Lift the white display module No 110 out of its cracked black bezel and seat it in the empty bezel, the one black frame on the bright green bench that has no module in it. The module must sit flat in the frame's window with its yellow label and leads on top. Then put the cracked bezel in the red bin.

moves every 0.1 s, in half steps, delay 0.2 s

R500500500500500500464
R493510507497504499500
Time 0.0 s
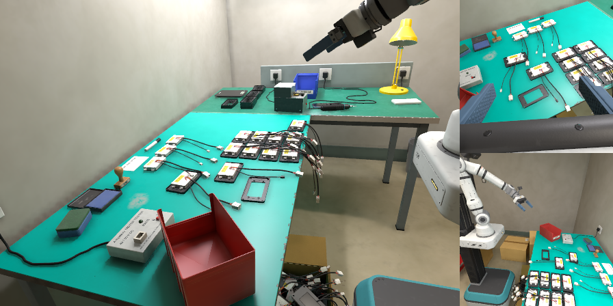C526 R546524432438556555565498576110e664449413

R482528516494510499500
R465548527491516497500
R452564536488522496500
R447574544486526497500
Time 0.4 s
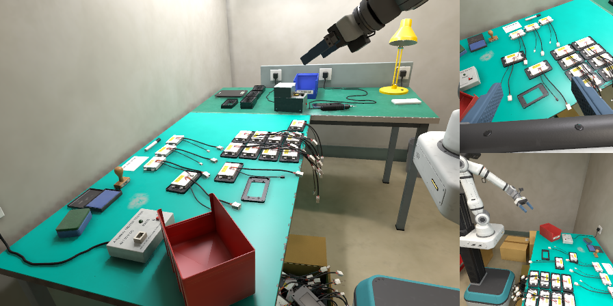C526 R542530435443559557570500571081e654448411

R446578545483528496500
R446578545483528496500
R446578545483528496500
R446578545483528496500
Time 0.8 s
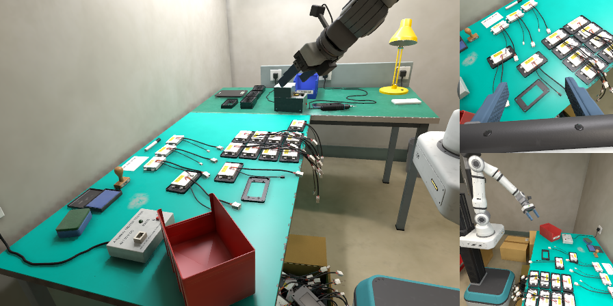C526 R530547445457568560583505555074e627448409

R446578545483530496500
R444578543485528495500
R444578543486528497500
R444578543484528498500
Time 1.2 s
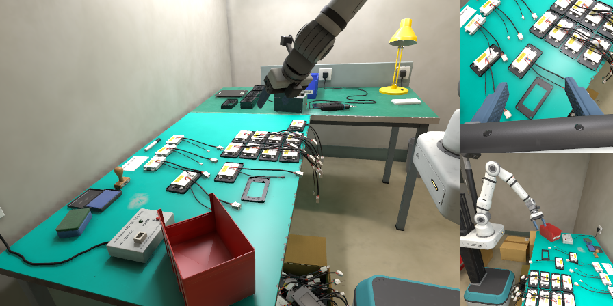C526 R518564455472576559594508534074e601456413

R444578543483528496500
R444578543483528496500
R444578543483528496500
R443576541486526497500
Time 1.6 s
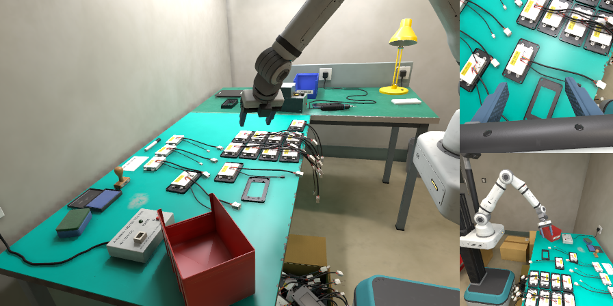C526 R505582464487584553599508512074e580469421

R445576540486526497500
R445578540483528496500
R446580542483528496500
R450580537486526497500
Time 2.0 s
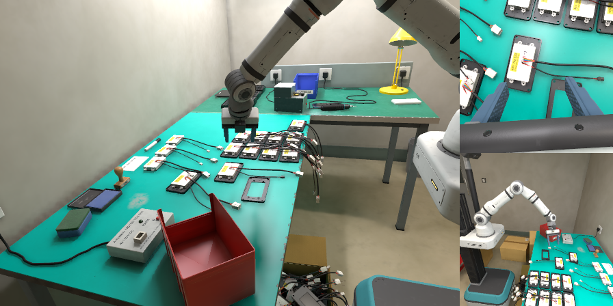C526 R493599473500590544599505490074e564488429

R456576531487526499500
R466562524490520499500
R476544518492514498500
R487524509496508500500
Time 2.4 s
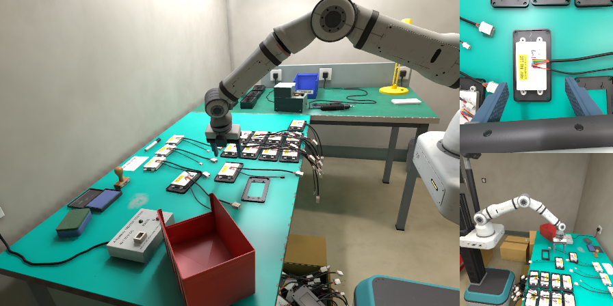C526 R484615481509594534596501471074e553511437

hold
hold
hold
hold
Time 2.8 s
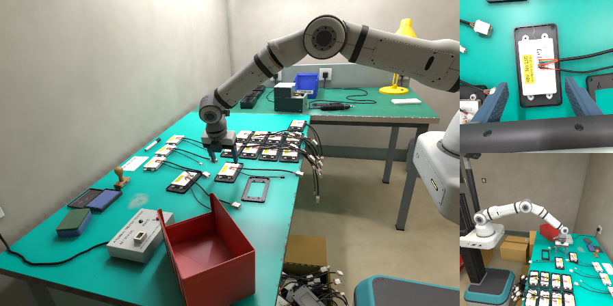C526 R482618482510594531595500468074e552516438

R501516497
R501536494
R501548494
R502546496
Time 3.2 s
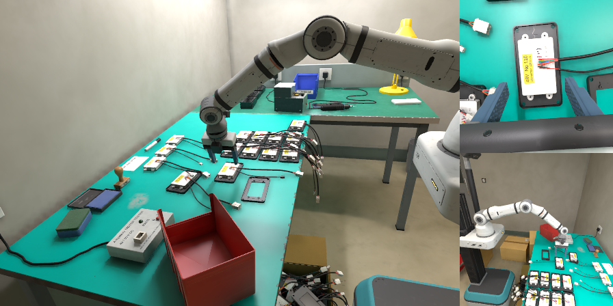C526 R482622481510594532595500468074e551518438

R501538497
R501528497
R500514500
hold
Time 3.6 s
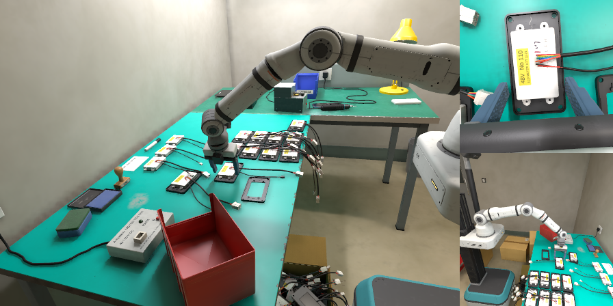C526 R482631480510594532595500468074e549524438

hold
hold
R502500499500500500472
hold
hold
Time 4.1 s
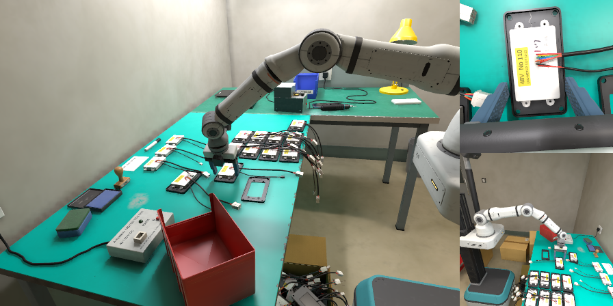C526 R482631481510594532595500468074e549524438

hold
hold
hold
hold
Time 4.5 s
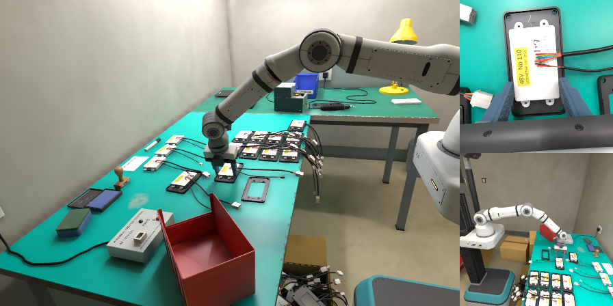C526 R482631481510594532595500468057e549524438

hold
R500486500
R500468500
R501450497
R505440492
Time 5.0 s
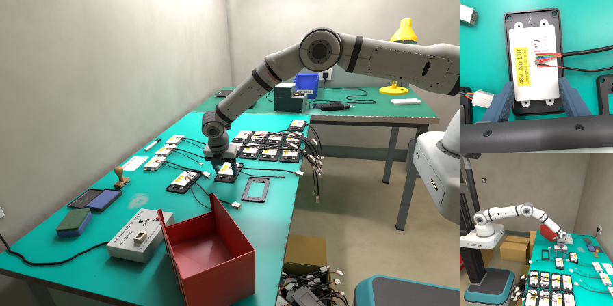C526 R482628481510594532595500468057e550522438

R512440485
R518446479
R514460481
R510474486499500498500
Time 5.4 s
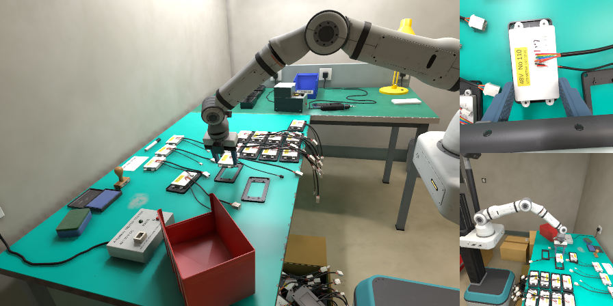C526 R484616478510594532595501468057e553510436

R506488491
hold
R500498500
hold
